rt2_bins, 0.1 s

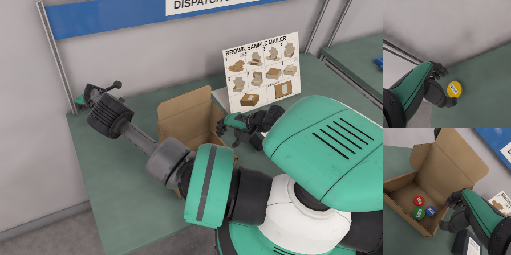R 355 170 1053, 4 8 -100, 53 84 8, 47, tips 15 16 124, 21 78 126, 4 78 125, -13 78 122, -28 80 109. L 458 735 930, 1 1 -100, -60 -80 -1, 68, tips 15 -5 124, 21 -88 125, 4 -89 125, -13 -89 122, -27 -88 109. Base. Camera -322 207 1834, 66 9 -74, 21 -98 7

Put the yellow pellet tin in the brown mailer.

0 128 128 128 128 128 128 131 128 128 128 128 128 128 128 128 128 128 128 128 128 128 128 128 126 124 127 128 128 74 128 128 128 128 128 128 128 128 128 128 128 128 128 128 128 128 128 128
